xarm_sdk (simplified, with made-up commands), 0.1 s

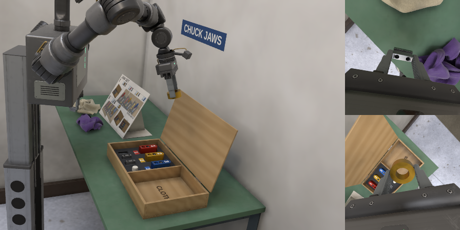R 518 -236 489, 32 -8 -95, -24 -97 0, 53. L -9 587 79, 0 1 -100, 89 -46 -1, 45. Base. Camera 389 -1510 880, 10 93 -35, 99 -6 12
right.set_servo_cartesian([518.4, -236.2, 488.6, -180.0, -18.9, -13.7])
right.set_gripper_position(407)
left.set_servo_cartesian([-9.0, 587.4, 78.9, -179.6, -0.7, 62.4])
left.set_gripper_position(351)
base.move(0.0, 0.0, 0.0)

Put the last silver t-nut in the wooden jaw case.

right.set_servo_cartesian([516.6, -236.0, 475.6, -180.3, -18.2, -14.1])
right.set_gripper_position(330)
left.set_servo_cartesian([8.0, 577.8, 100.8, -180.4, 0.6, 58.9])
left.set_gripper_position(276)
